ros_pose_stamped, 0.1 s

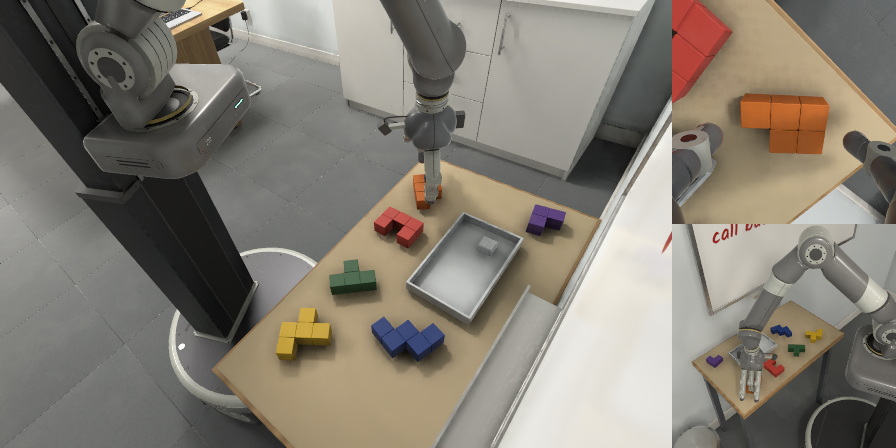R 538 160 70, -1 3 -100, -26 97 3, 105, tips 0 -65 176, 30 122 159, 0 63 178, -30 122 159. Base. Camera 595 -503 646, -28 62 -74, 95 28 -12
pose: {position: {x: 0.5378, y: 0.1604, z: 0.0700}, orientation: {x: 0.130, y: -0.991, z: -0.015, w: 0.002}}
gripper: {position: 0.1050}
thumb: {thumb_x: 0.0000, thumb_y: -0.0652, thumb_z: 0.1757}
index: {index_x: 0.0303, index_y: 0.1222, index_z: 0.1592}
middle: {middle_x: 0.0000, middle_y: 0.0630, middle_z: 0.1781}
ring: {ring_x: -0.0303, ring_y: 0.1222, ring_z: 0.1592}
base: {forward: 0.0000, left: 0.0000, turn_left: 0.000}

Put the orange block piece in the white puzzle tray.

pose: {position: {x: 0.5377, y: 0.1609, z: 0.0649}, orientation: {x: 0.128, y: -0.992, z: -0.013, w: 0.001}}
gripper: {position: 0.1061}
thumb: {thumb_x: 0.0000, thumb_y: -0.0655, thumb_z: 0.1760}
index: {index_x: 0.0303, index_y: 0.1258, index_z: 0.1557}
middle: {middle_x: 0.0000, middle_y: 0.0634, middle_z: 0.1780}
ring: {ring_x: -0.0303, ring_y: 0.1258, ring_z: 0.1557}
